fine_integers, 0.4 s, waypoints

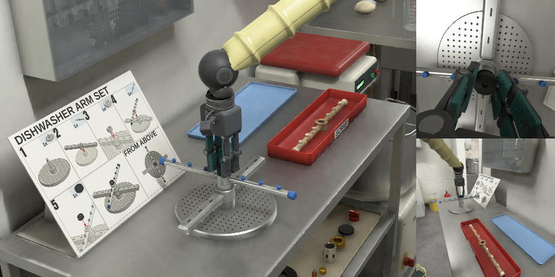R 650 190 130, 0 0 -100, 98 -20 0, 30. Camera -93 1357 906, 49 -74 -46, -85 -53 -6
64957,19024,13045,-24325,-19874,-46,3042

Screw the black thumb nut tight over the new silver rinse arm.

64955,18996,13037,-24311,-19865,-48,4260
